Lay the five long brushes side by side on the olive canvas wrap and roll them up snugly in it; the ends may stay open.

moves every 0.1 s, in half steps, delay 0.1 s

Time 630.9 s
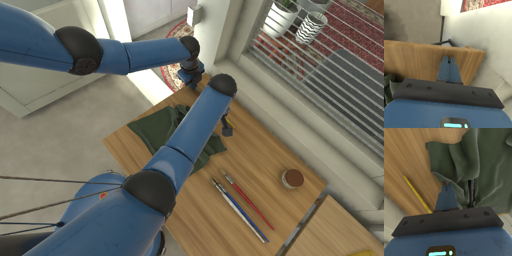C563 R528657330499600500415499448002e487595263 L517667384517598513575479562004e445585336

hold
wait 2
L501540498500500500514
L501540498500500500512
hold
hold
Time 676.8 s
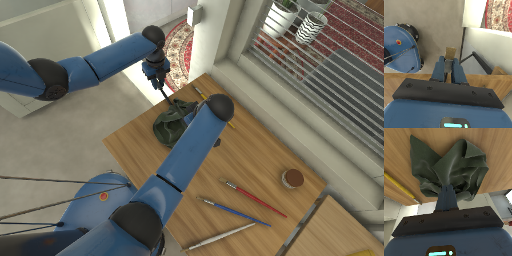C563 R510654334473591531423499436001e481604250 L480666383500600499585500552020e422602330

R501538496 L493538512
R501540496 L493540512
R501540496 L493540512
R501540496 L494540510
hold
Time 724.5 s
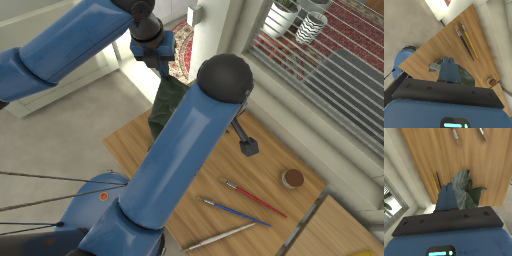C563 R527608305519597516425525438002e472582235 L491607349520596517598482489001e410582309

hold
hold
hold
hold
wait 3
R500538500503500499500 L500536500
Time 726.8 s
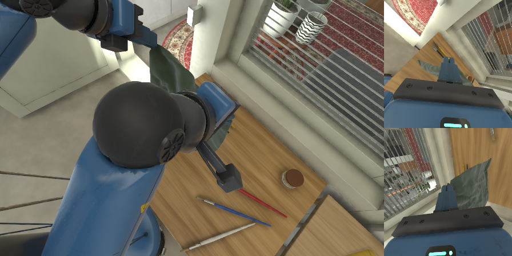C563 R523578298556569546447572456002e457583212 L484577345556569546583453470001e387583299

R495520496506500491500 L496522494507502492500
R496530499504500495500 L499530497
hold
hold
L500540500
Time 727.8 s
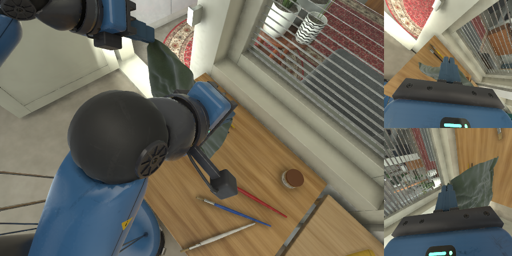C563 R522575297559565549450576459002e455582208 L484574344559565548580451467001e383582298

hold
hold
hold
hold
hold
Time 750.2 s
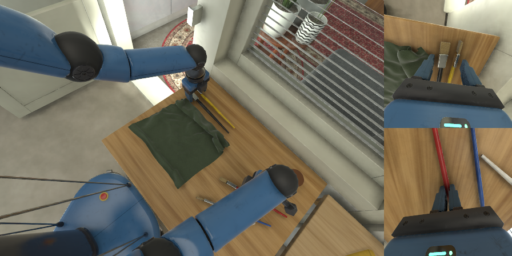C563 R561668273500600500449500414011e491602235 L521665373515598512575481563063e447584331

hold
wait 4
R500538500
Re500506500 Le495514496
R500538500e498518499 L498538499e490528494
Re498526499 Le486540492
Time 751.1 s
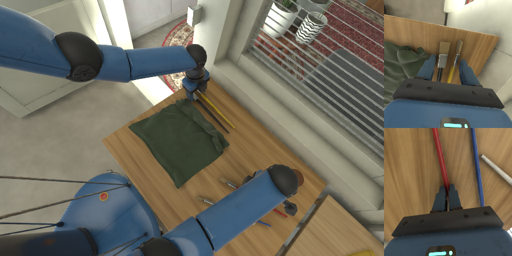C563 R561668273500600500449500414011e491603235 L521665373515598512575481563057e447585331

Re498532499 L500538500e488544493
Re498536499 Le490548494
Re500538500 Le490548494
Re502536501 Le491546496
Re502534501 Le494542498
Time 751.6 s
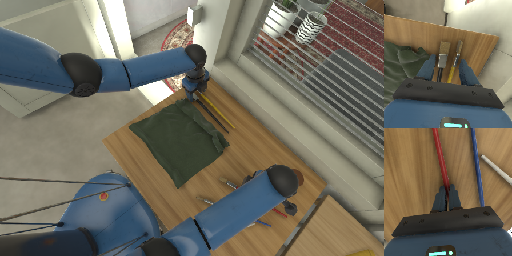C563 R561668273500600500449500414011e491612234 L521665373515598512575481563057e443597329

Re502530501 L500540500e496536499
Re502524501 Le496528499
R500540500e502516501 Le498520499
hold
hold
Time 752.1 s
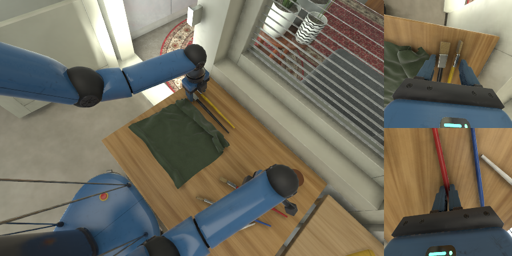C563 R561668273500600500449500414011e491620235 L521665373515598512575481563057e442606328

hold
hold
L501544498494502504500
L499546497489502511503
L498544499488500515500
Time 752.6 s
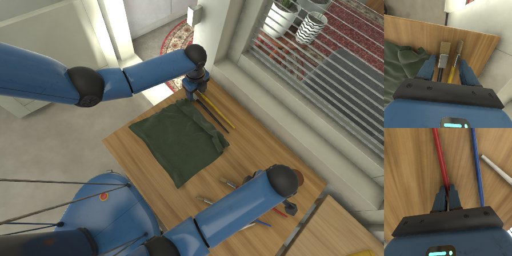C563 R561667273500600500449500414011e491620235 L521666373513599510576483563057e443605329

L498544499489500513496
L498542499491500512500
L498542499494500509500
L500540500497500503500
hold
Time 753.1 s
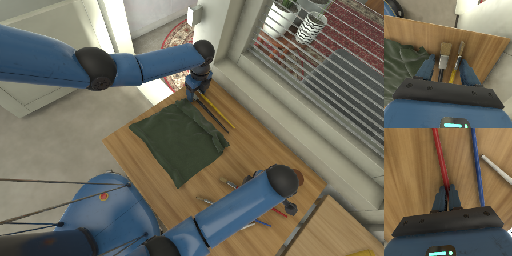C563 R561668273500600500449500414011e491620235 L521667373502600501577497563060e451595334

L500538500
L500540500500500500490
hold
L501538498
hold
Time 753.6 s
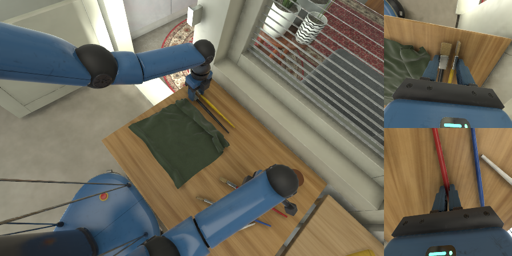C563 R561668273500600500449500414011e491620235 L521667373502600501577498563043e452594335

L498540499500500500492
hold
hold
hold
L500540500500500500495
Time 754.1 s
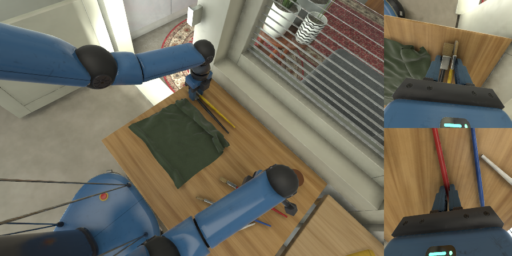C563 R561668273500600500449500414011e491620235 L521667373502600501577498563035e452595334

hold
hold
hold
L500540500500500500494
hold
hold
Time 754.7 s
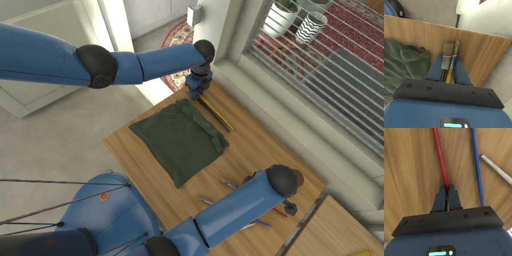C563 R561668273500600500449500414011e491620235 L521667373502600501577498563031e452594335

L500540500500500500505
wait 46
L500538500500500500490
hold
hold
hold
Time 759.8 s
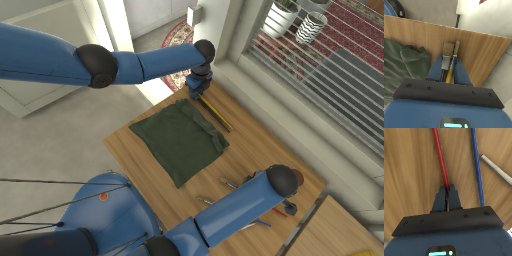C563 R561668273500600500449500414011e491620235 L521667373502600501577498563031e452594335

hold
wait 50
R498534499 L498538499
R497530501497500501500 L498536499
R496526505497502501500 L498532499
R493524506500504500500 L500530500
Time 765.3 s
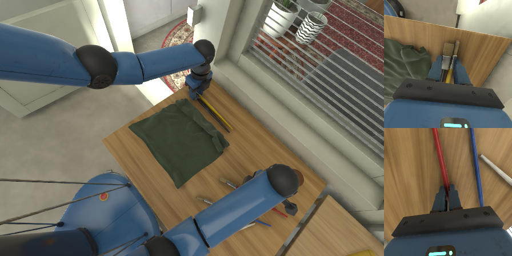C563 R561667273500600500449499414011e491620235 L521667373502600501577498563030e452595334

R487522510500504500500 L497532501
R482524514500504500500 L497532501
R477522519500506500500 L497530501
R472522523500508500500 L497530501
R464524531500508500500 L497530503
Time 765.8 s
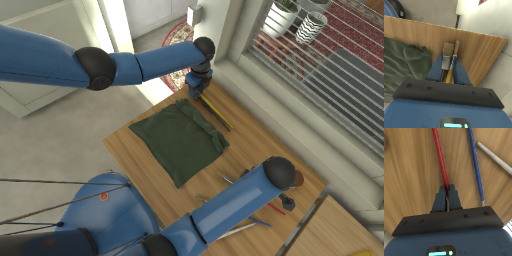C563 R557662277500600499446499416011e489620236 L520664373502600501577498563030e451596334

R459528538499508502500 L494530504
R455530544499510502500 L494530504
R448530550502512501500 L493530506
R442532555502510501500 L493530506
R436532559500510500500 L491530505
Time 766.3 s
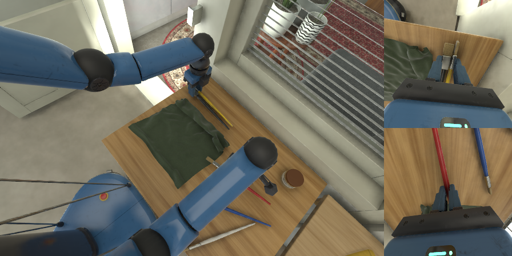C563 R546659288499600499438499422011e485621238 L519662374502600501577498563030e449597334

R435534561500512500500 L490532505
R435538561500512500500 L491532507
R436540563502510501500 L491532507
R438542566502510501500 L491532507
R441544563499508502500 L491534507
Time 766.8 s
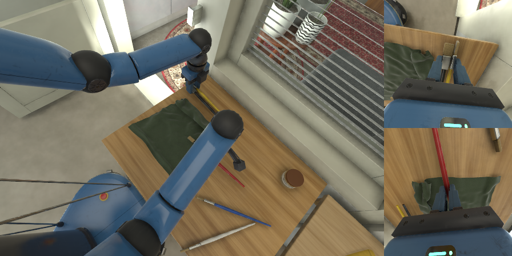C563 R528658305500600499430499428011e480621244 L517659376502600501577498563030e447599334

R442544559500508500500 L490534509
R446546554502506501500 L490536509
R449548549502506501500 L491536507
R455548544 L491536505
R462548537500504500500 L492538503
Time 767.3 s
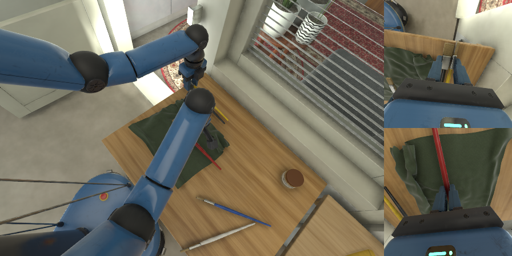C563 R513660321499600499425499434011e477619251 L514658378502600501577498563030e445600335

R469550529 L494538504
R475548527502502501500 L494536504
R480548522502502501500 L494536504
R485552516 L494538504
R489552511 L494538504
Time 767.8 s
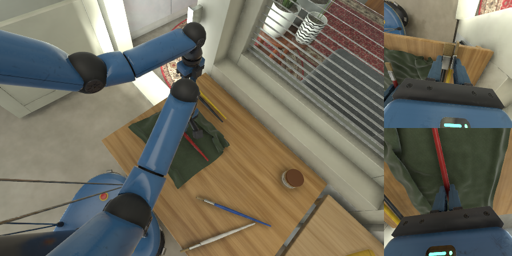C563 R504662329499600500423499436011e475617256 L512658379502600501577498563030e444601335

R493550506
R497550503 L497540501
R499548502 L497540501
R500544500 L497540501
R500540500500502500500
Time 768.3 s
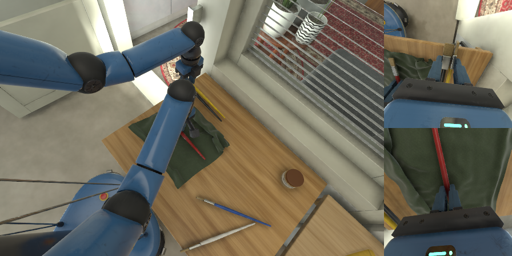C563 R503666331499600500423499436011e474616257 L511658380502600501577498563030e444601336

hold
hold
hold
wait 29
R500544500 L494538498501500498500
R498546499 L489536496
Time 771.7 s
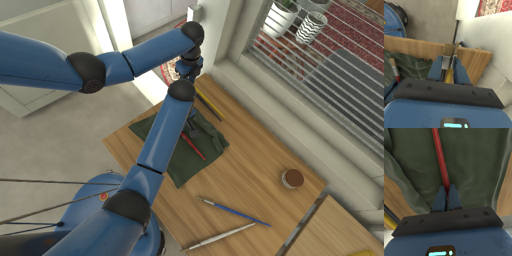C563 R503666331499600500423499436011e474616257 L511658380502600501577498563030e443601336

R498546499 L486536492503500497500
R500544500 L484534492504500495500
L480536490504500495500
R501540498500500500515 L480536492504500495500
R501540498500500500509 L480536492504500495500
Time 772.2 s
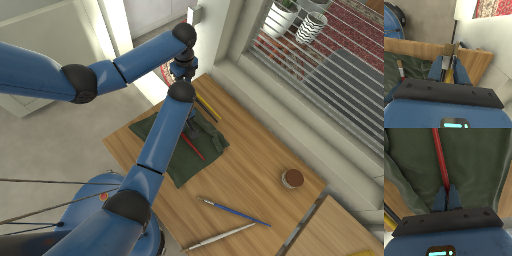C563 R503667331499600500423499436011e474616257 L507657378506600504577493563030e438608332

L480536492504500495500
L480536492504500495500
L481538493504500495500
L487538495
L491538496501500498500
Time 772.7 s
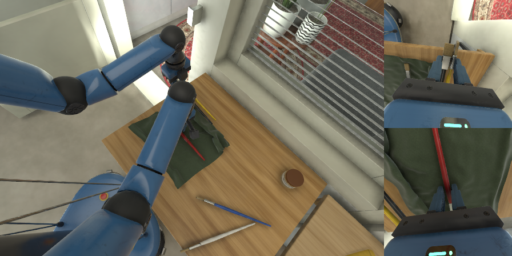C563 R503667331499600500423499436020e474617257 L501656376511599508577487563030e430614327

L494538498501500498500
hold
hold
hold
R501528498
R501518496500498500500
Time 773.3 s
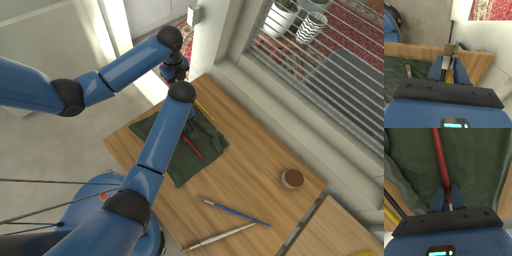C563 R503667331499600500423499436020e474617257 L500656376511599508576486563030e428615326

R506512491
R511508483500498500500
R519510473500494500500
R526514467500492500500
R530522462500492500500
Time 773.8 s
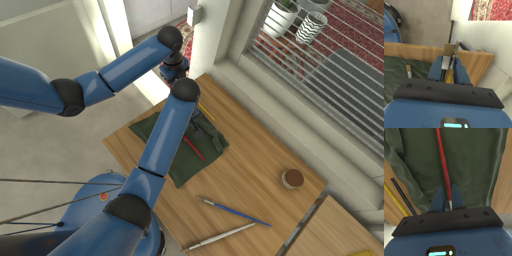C563 R506660327499600500425499434020e475617255 L500656376511599508577486563030e428615326

R531526459498492499500
R527532459498492499500
R522536466500494500500
R514538480500496500500
hold
